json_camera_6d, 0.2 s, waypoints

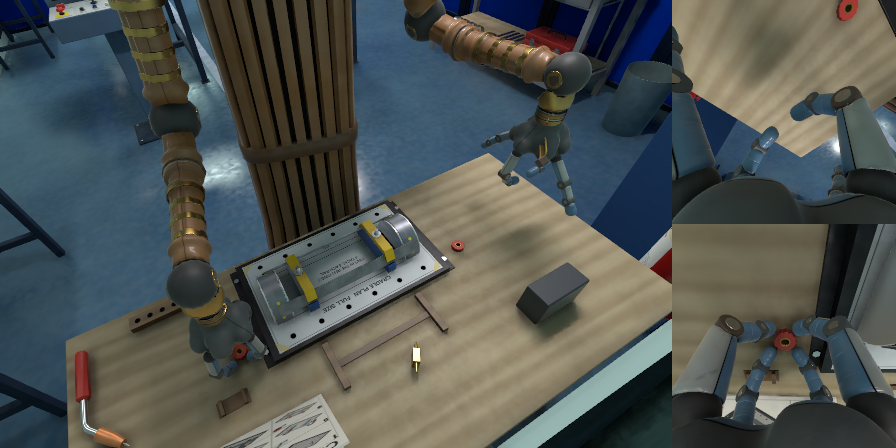R -222 288 823, 7 66 75, 95 17 -24, 42, tips 0 -30 179, 31 0 179, 0 31 179, -31 0 179. L 482 -115 941, 6 66 75, -90 36 -24, 31, tips 0 26 162, 146 0 157, 0 -25 163, -145 0 158. Base. Camera 813, -6 -66 -75
{"right": {"position": [-0.222, 0.288, 0.823], "rotation": [0.290, -0.730, 0.619, 0.954, 0.175, -0.242], "gripper": 0.042, "thumb": [0.000, -0.030, 0.179], "index": [0.031, 0.000, 0.179], "middle": [0.000, 0.031, 0.179], "ring": [-0.031, 0.000, 0.179]}, "left": {"position": [0.482, -0.115, 0.941], "rotation": [0.425, 0.663, -0.616, -0.903, 0.358, -0.238], "gripper": 0.031, "thumb": [0.000, 0.026, 0.162], "index": [0.146, 0.000, 0.157], "middle": [0.000, -0.025, 0.163], "ring": [-0.145, 0.000, 0.158]}, "base": [0.000, 0.000, 0.000]}

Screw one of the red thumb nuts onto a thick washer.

{"right": {"position": [-0.222, 0.288, 0.823], "rotation": [0.290, -0.730, 0.619, 0.955, 0.175, -0.241], "gripper": 0.034, "thumb": [0.000, -0.025, 0.179], "index": [0.026, 0.000, 0.179], "middle": [0.000, 0.027, 0.179], "ring": [-0.026, 0.000, 0.179]}, "left": {"position": [0.482, -0.116, 0.941], "rotation": [0.425, 0.663, -0.616, -0.903, 0.356, -0.239], "gripper": 0.032, "thumb": [0.000, 0.026, 0.162], "index": [0.146, 0.000, 0.158], "middle": [0.000, -0.026, 0.162], "ring": [-0.146, 0.000, 0.158]}, "base": [0.000, 0.000, -0.001]}
